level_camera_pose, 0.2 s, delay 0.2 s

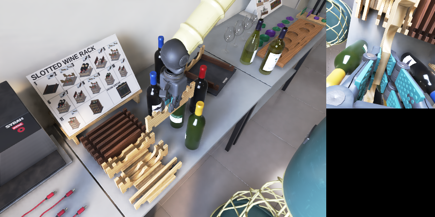R 34 616 526, -1 100 0, -71 -1 70, 12. Base. Camera 1708, 0 77 63, 100 0 0
R508654381499600500429499570012 B500500500

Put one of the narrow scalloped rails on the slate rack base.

R529649397500600500426500568000
